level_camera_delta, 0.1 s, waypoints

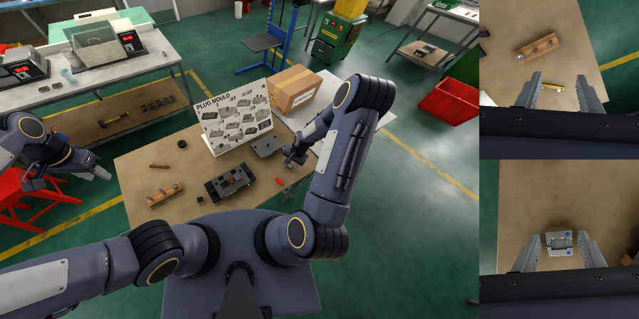R 273 759 411, 0 100 0, -78 0 62, 50. L -452 468 209, 0 100 0, -100 0 -3, 46. Base. Camera 786, 0 86 50, 100 0 0

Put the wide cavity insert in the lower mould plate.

R500499500500499500475 L500500500500501500500 B500500500
